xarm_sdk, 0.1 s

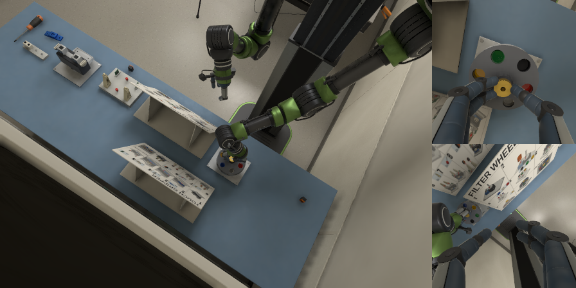R 398 -230 388, 0 0 -100, -64 -77 0, 41, tips 0 -30 145, 12 29 147, -12 29 147. L 505 -45 111, -1 -1 -100, -24 97 -1, 19, tips 0 19 144, 12 -17 146, -12 -17 146. Base. Camera 935 -25 1328, -34 -10 -93, -53 84 11
right.set_servo_cartesian([397.6, -230.2, 388.5, 179.8, 0.1, -39.8])
right.set_gripper_position(279)
right.move_thumb(0.0, -29.7, 145.5)
right.move_index(11.5, 28.6, 146.6)
right.move_middle(-11.5, 28.9, 146.8)
left.set_servo_cartesian([505.1, -44.6, 110.7, -179.4, -0.8, -166.1])
left.set_gripper_position(127)
left.move_thumb(0.0, 18.5, 144.2)
left.move_index(11.5, -17.3, 145.7)
left.move_middle(-11.5, -17.5, 145.6)
base.move(0.0, 0.0, 0.0)

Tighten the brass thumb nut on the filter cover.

right.set_servo_cartesian([397.0, -230.1, 388.7, 179.8, 0.1, -39.8])
right.set_gripper_position(282)
right.move_thumb(0.0, -30.0, 145.5)
right.move_index(11.5, 28.9, 146.7)
right.move_middle(-11.5, 29.2, 146.9)
left.set_servo_cartesian([505.6, -44.0, 111.9, -180.3, -0.2, -205.5])
left.set_gripper_position(27)
left.move_thumb(0.0, -11.5, 127.9)
left.move_index(11.5, 5.5, 135.9)
left.move_middle(-11.5, 3.6, 136.2)
base.move(-0.2, 0.0, 0.0)
